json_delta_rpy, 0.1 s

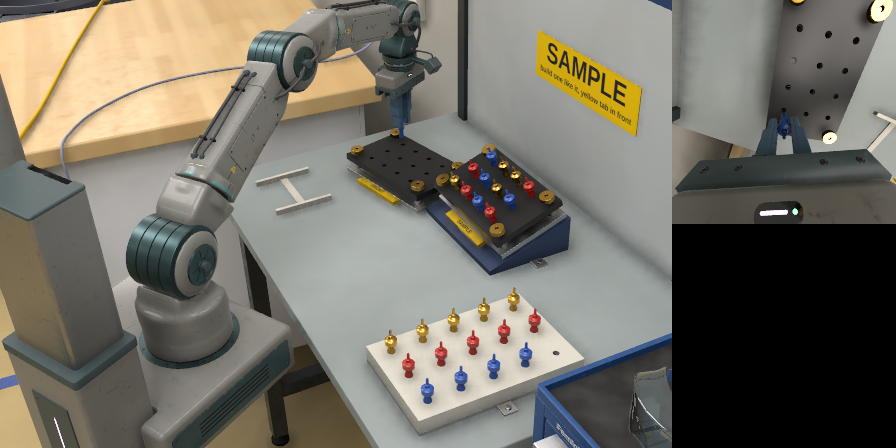R 741 31 905, 0 0 -100, -100 3 0, 18. Base. Camera -667 -939 1782, 64 53 -55, 60 -80 -7

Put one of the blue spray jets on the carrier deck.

{"arm": {"position": {"x": 0.2, "y": -0.8, "z": -5.9}, "grip": 0.00}}
